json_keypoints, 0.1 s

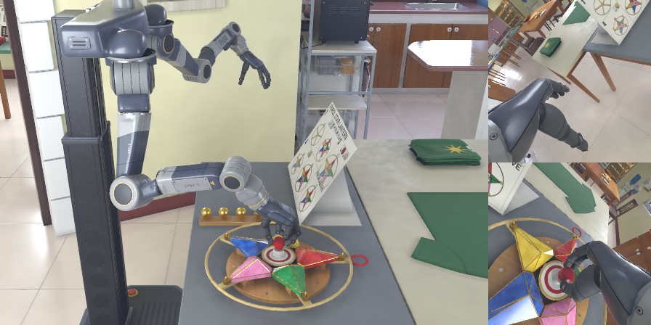R 463 -372 876, 1 1 -100, 100 5 1, 26, tips 14 26 124, 24 66 125, 5 67 124, -10 41 57, -22 41 51. L 419 631 1000, -1 0 -100, -90 43 0, 96, tips 15 12 123, 21 -106 124, 4 -106 125, -13 -107 122, -28 -104 102. Base. Camera 352 -1539 1650, 1 90 -43, 100 -1 1
{"right": {"points": [462.1, -372.5, 996.0, 440.7, -372.9, 875.7, 486.2, -370.6, 876.3], "thumb": [14.2, 26.0, 124.0], "index": [23.8, 66.1, 125.0], "middle": [5.5, 67.1, 124.4], "ring": [-9.6, 41.4, 56.8], "little": [-21.7, 41.0, 51.5]}, "left": {"points": [420.1, 630.8, 1119.6, 367.2, 655.6, 999.8, 471.8, 605.4, 999.3], "thumb": [15.1, 12.0, 123.1], "index": [21.1, -105.7, 124.2], "middle": [4.0, -106.2, 125.3], "ring": [-12.5, -106.9, 121.5], "little": [-28.1, -104.4, 102.2]}, "base": [0.0, 0.0, 0.000]}

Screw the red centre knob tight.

{"right": {"points": [462.7, -370.1, 995.9, 450.5, -365.0, 875.6, 478.3, -377.0, 876.1], "thumb": [18.1, 50.5, 116.0], "index": [21.8, 55.0, 122.0], "middle": [5.6, 58.0, 121.1], "ring": [-10.5, 42.1, 56.0], "little": [-21.4, 41.3, 51.1]}, "left": {"points": [420.5, 631.5, 1119.1, 367.5, 656.2, 999.3, 472.1, 606.0, 998.9]}, "base": [0.0, -0.1, 0.000]}
